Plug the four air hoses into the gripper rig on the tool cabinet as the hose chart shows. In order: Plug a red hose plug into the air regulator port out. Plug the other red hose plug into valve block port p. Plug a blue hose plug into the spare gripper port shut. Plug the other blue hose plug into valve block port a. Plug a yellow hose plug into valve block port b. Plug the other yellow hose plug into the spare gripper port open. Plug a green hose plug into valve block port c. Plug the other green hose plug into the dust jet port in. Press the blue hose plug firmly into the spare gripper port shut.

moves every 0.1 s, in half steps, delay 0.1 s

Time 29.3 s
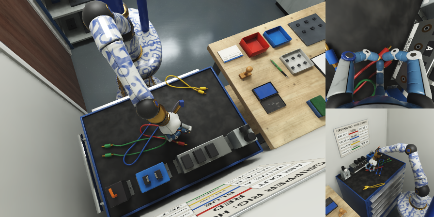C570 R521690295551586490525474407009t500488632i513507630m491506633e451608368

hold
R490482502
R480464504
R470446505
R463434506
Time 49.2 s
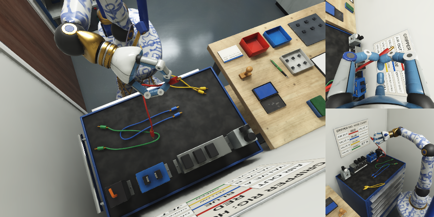C570 R512602306590528467484452414003t500490633i507504627m492507634e450591408

R598530515510526521500
R593534515511528523500t500509494i498499500m511491491
R591538514511528523500
R589544513513528522500
R586548511514528521500
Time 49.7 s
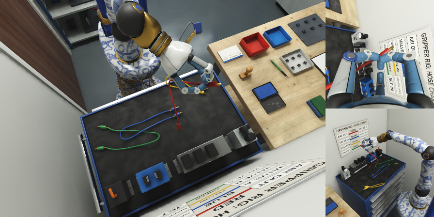C570 R538613309574548453473456414002t500491634i506504627m492508634e455591410

R581552511513528518500
R577560511513528518500
R569570510513528518500
R560578510516530517500
R547584510517530515500
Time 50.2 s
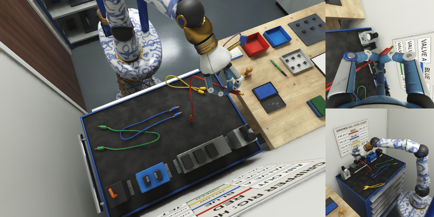C570 R558630312551567446459463416002t500491634i506504627m492508635e463595395

R537590507517528515500
R528596507520528514500
R522596504521526512500
R518598504519524512500
R514598503517522511500t500508495i499499501m510491492
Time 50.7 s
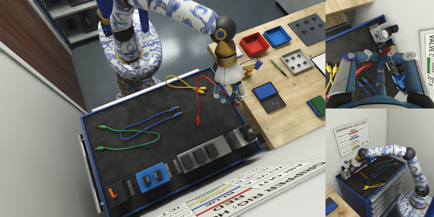C570 R566656314528582450443472423002t500491634i506504627m492508635e478603384

R509598500513516506500t500507495i500500501m509492492e532532467
R504596496507510504500
R505588489t500507495m508492492
R513572487t500508495m509491492
R520550483t500509494i498499500m510491491
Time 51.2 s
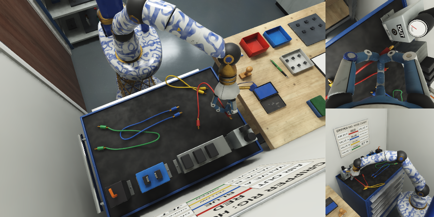C570 R568682313518587454436475427003t500491634i507504628m492508635e486611377

R521528479i497498499m511490490
R517512484t500508494i498499500m510491491
R509502487t500507495i500499501m509491493
R504498491
Rm509491492
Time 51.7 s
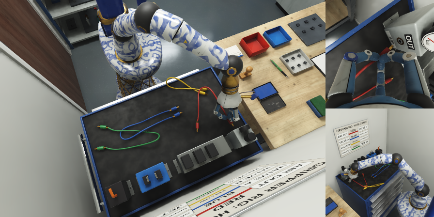C570 R572688309518587454436475427002t500491634i506504628m492508635e490616374

R501500498t500508495
hold
hold
hold
hold
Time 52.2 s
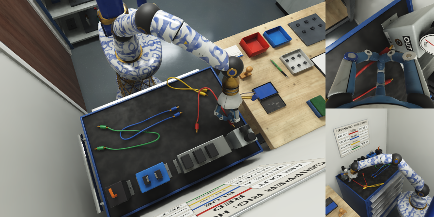C570 R573688308518587454436475427002t500491634i507504629m493508635e490616374

R501496498
R502494496
R503494495
R503494495
R503494495
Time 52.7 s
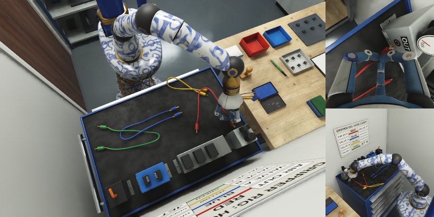C570 R573687308518587454436475427002t500491634i507504629m493508635e491616373

R503494495
R503496495
R504496493
R504498493498500499500
R504500493496500498500
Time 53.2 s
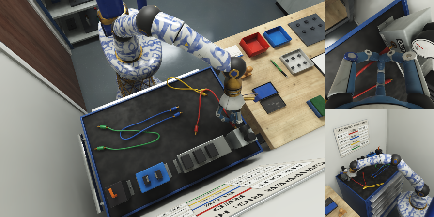C570 R574686306518587454436475427002t500491634i507504629m493508635e491618373

R504498493496498498500
R503496495496498498500
R504494496495498497500t500508494i498499499
R504494496493498496500t500509494m511490491
R504496496t500510493i497498498m512490490
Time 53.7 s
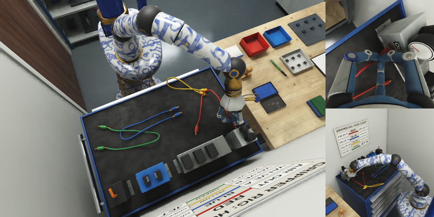C570 R575685305521585451437473427002t500491634i506504629m492508635e491617374

R503498495i497498498
R504500493498500499500m512489489
hold
hold
hold
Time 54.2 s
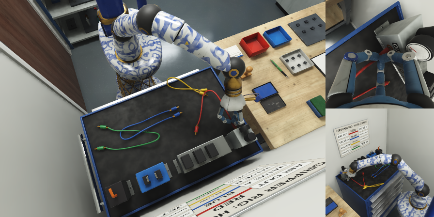C570 R575685304521584449437472428002t500491635i506504629m492508635e491617374

R502496496495498497500
R504496497491498496500
R505496494489500495500
R505498489487500494500
R506498487487498494500
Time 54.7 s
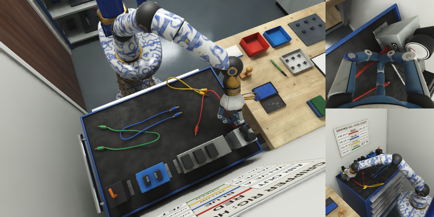C570 R576685304524580444436470430002t500491635i506504629m491508635e491615376

R508498484490498497500
R508500479492500498500
R509500478493500496500
hold
hold
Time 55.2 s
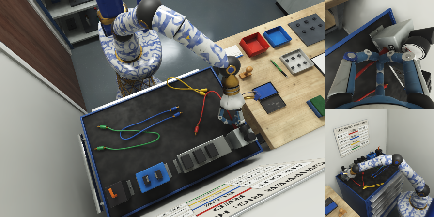C570 R576684302526575439435467432003t500490635i505503628m490507635e492614377

R504500493
R500500500
R497500505
R496498507
Rt500509493i499499499m512491491
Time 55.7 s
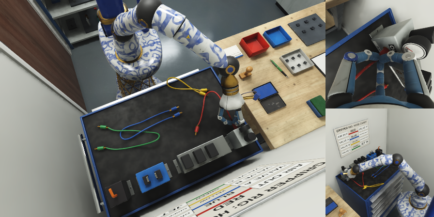C570 R576685303526574439435467432002t500491635i505504629m491508635e491613378

R497498505t500510493i498498499m513490490
Ri497498498m513489489
hold
Rm513489489
Rt500505494i501499499m508492491
R498498508t500495498i507503502m498498495
R496498512t500488498i512506503m491502497
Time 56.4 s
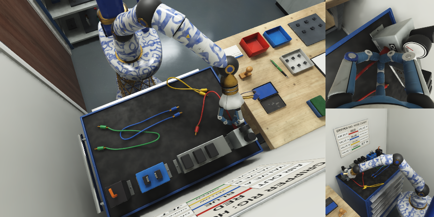C570 R576685303526574439435467432004t500490634i507504629m492508635e491613379

R494496517t500488499m489503498
R491496518t500491499i507504502
R491496518t500497500m496502500
R492492521m499500500e487488507
R491486522
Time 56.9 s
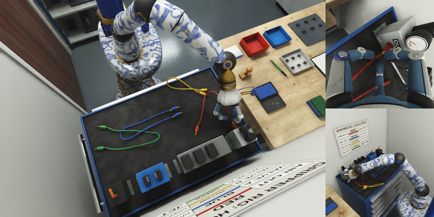C570 R574683308526574438435466432026t500478633i518510632m482511632e489610382

R489476521
R489470521
R493478514
hold
hold
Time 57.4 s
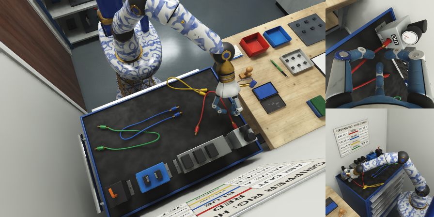C570 R572678312526574438435466432026t500478633i518510632m482510632e486606385

hold
R500498500
R492498498502506501500
R475496496505518503500
R456494494508532502500
R442492491511544501500
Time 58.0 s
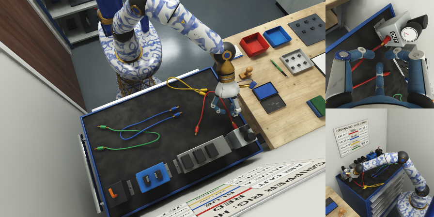C570 R568678312520576438429468437026t500478633i518510632m482510632e486606385

R429494489513554502500
R418498486515560501500
R422516481515556501500
R432540475513548500500
R450552475509534500500
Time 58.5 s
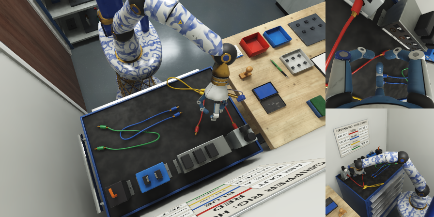C570 R548680308491584446407473474026t500479633i518510632m482510632e487608383

R469546482504520500500
R484530488502510501500
R492518494
R496510496500502500500
hold
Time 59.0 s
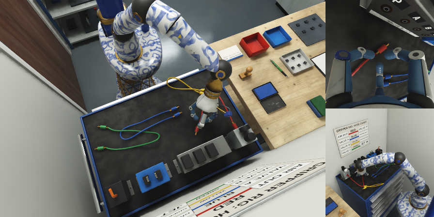C570 R541689304484586451404474486026t500479633i518510632m482510632e488610380

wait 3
R500500500
hold
hold
R496512491e496506487
R491526482
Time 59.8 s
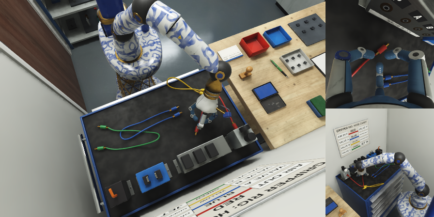C570 R541690303483585451404474487026t500479633i518510632m482510632e488611379

R493536483
R497534492t500504500i498499500m502499500
R501522498t500506500i496498500m504498500
R497512501m504498500
R496512498502502501500t500504500i500500501m504498500
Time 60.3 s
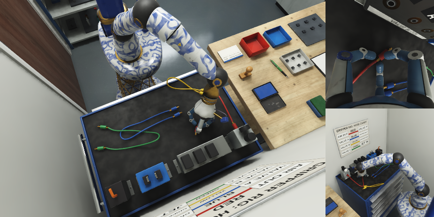C570 R540696301484585451404475487019t500484633i517510632m485509632e489613376

R498512499t500504500m504498500
Rt500504500m504497500
R498512499t500504500i501500501m504497500
Rt500504500m499500500
R499512497t500499500m500499500
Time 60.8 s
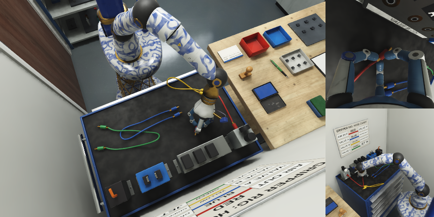C570 R540696301484586451404474488014t500489633i518510632m489507633e489613376

R499512497t500502498i496497498m504497497
Rt500502498i495496498m505496497
hold
R499510497i495497499
R499504497
R499498497
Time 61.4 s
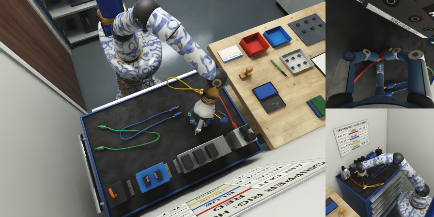C570 R540696301483586451404474487012t500489632i516509630m489507632e489613376

R499490497
R500482500
R500480500t500503498
R500482500t500504498i498499499m506496496
R500488500i497498499m506495496
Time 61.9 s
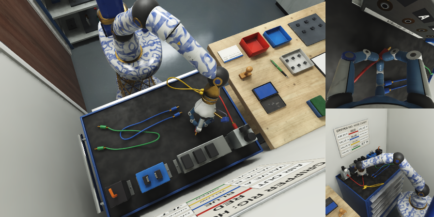C570 R540693301483586451404474487010t500489632i513507630m490507632e488612377

R500492500t500505497
hold
R500498500
hold
hold
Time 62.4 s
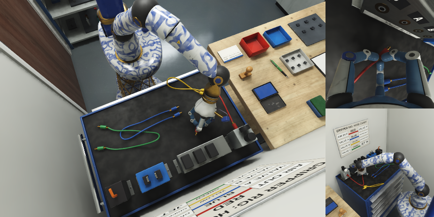C570 R540692301483586451404474487008t500489633i511506629m490507633e488612377

R501484507
R500468513500498500500
R500458518497490501500
R500458518497482501500
R504464515497470501500
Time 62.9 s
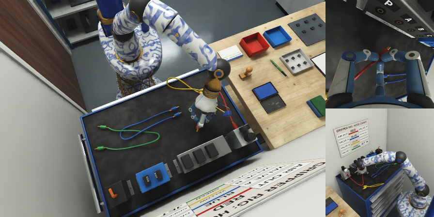C570 R540684304487585449405474481008t500489633i511506629m490507633e485607381

R505476512497460501500t500506496i498499499m507495495
R509494504496456500500
R512510499496456500500i497499499m508494494
R513516493496458500500t500507496i496498499m509493494
R512516488494456499500i496498498m509493493
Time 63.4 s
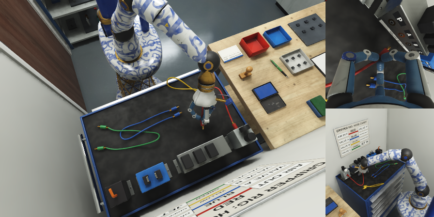C570 R544683305507583444420471447007t500489633i510506629m490507633e477602385

R512514486495460497500m510493493
R512510484497466496500t500508495i497498499
R515510479499480497500m510492493
R517508475500492500500e501516471
R512504479500498500500t500506496i501501501m508493494
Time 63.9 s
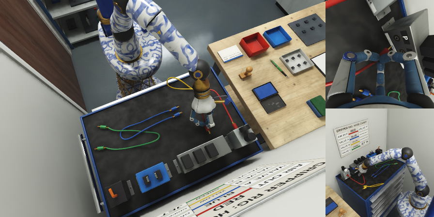C570 R548686300522581445435470430003t500491633i507504628m491508633e475604380

R506500483t500504497i503502502m506494496
R504498493
R502500496t500505497i502501502
hold
Ri500500501m507493495
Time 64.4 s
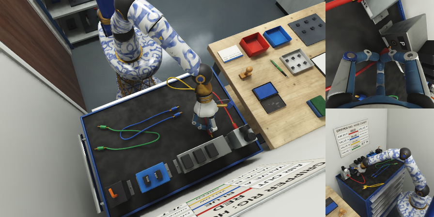C570 R549686297522581445435471430005t500490633i509505629m491508634e475605378

R500498500t500506496i499499500m508493494
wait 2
Rt500507496
hold
Rt500506497i501500501m507493495
Ri501501501
R503496499
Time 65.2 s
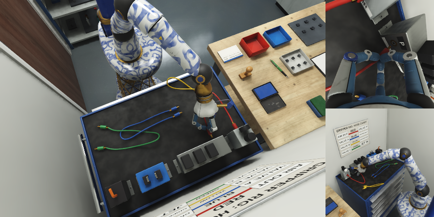C570 R549686297522581445435471430004t500491634i508504629m491508634e475605378

R505494498m507493495
R506494496
R504494496t500506496i499499500m508492494
R503496495t500507495i498499499m509492493
R503498495i499499500m508492494
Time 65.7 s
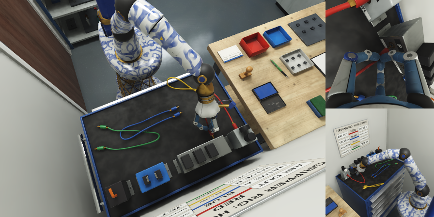C570 R550684296522581445435471430004t500491634i507504629m491508634e476606377

R504498493t500506496
R504500493i501500501m507493495
R504500493498498499500
R504500493498496499500
R504500493t500507495i499500499m509492493
